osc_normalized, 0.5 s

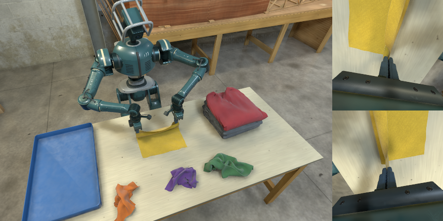R 455 -119 916, -7 0 -100, 100 1 -7, 2. L 460 154 916, -7 0 -100, -100 -1 7, 2. Base. Camera 1319 -226 1938, -67 24 -70, 34 94 0

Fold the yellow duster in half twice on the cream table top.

[0.361, -0.003, -0.103, 0.005, 0.028, 0.000, 1.00, 0.365, 0.002, -0.086, 0.003, 0.019, 0.000, 1.00, 0.000, 0.000, 0.000]
